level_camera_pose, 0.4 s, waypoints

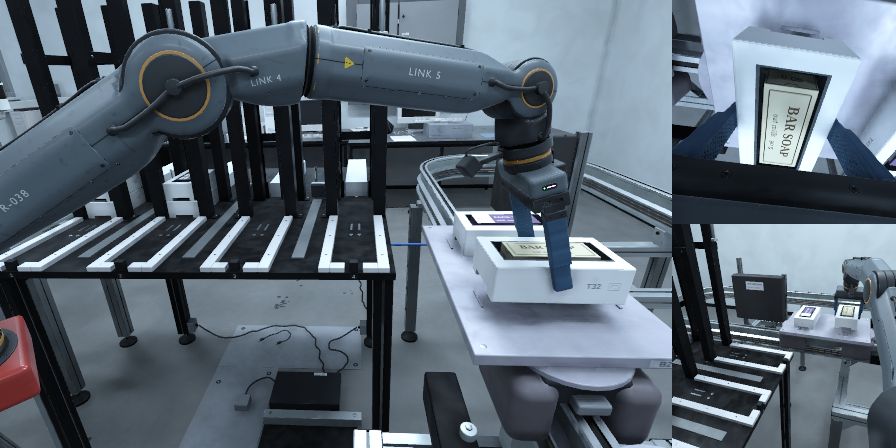R 323 289 525, 30 95 -2, 7 0 100, 110. Camera 445, -1 38 93, 100 3 0
R581572381530595498507500600110

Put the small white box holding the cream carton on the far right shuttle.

R584580380531595498507500600100
